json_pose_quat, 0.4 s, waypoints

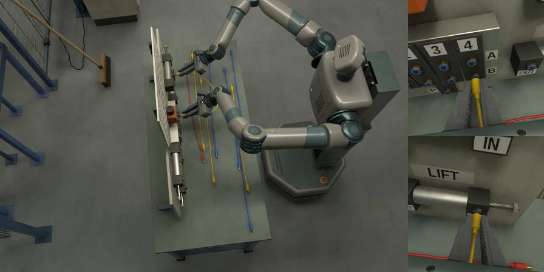R 778 -326 984, 78 0 -62, -1 -100 0, 14. L 781 -71 979, 75 0 -66, 0 -100 0, 14. Base. Camera 712 777 2715, -1 -38 -93, -99 12 -4
{"right": {"position": [0.778, -0.326, 0.984], "rotation": [0.000, 0.900, -0.003, 0.436], "gripper": 0.014}, "left": {"position": [0.781, -0.071, 0.979], "rotation": [0.002, -0.910, 0.001, -0.414], "gripper": 0.014}, "base": [0.000, 0.000, 0.000]}

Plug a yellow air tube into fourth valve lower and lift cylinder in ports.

{"right": {"position": [0.795, -0.325, 0.985], "rotation": [0.000, 0.896, -0.002, 0.443], "gripper": 0.000}, "left": {"position": [0.797, -0.071, 0.979], "rotation": [0.000, -0.909, 0.003, -0.416], "gripper": 0.000}}
